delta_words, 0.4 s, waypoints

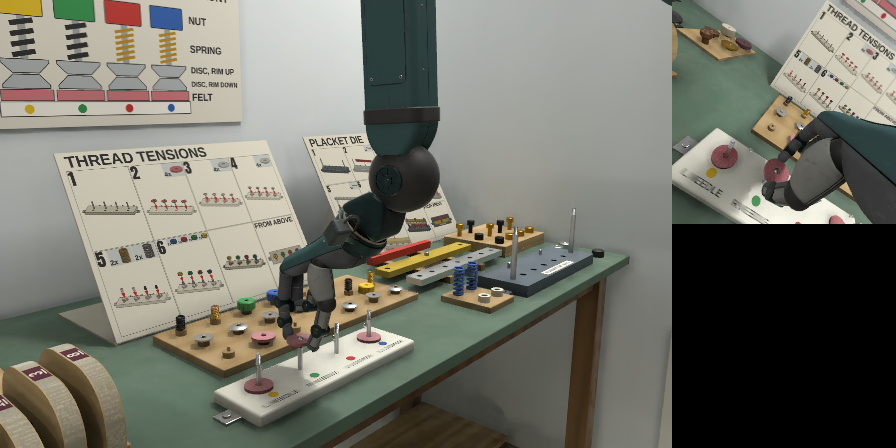R -44 279 691, -13 99 -10, -70 -2 71, 18, tips 15 24 124, 15 69 125, 6 44 67. Camera 341, 0 20 98, 100 0 0

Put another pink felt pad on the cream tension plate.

R down 9 tipaway 0 close 15t500505499i500495499m500500500
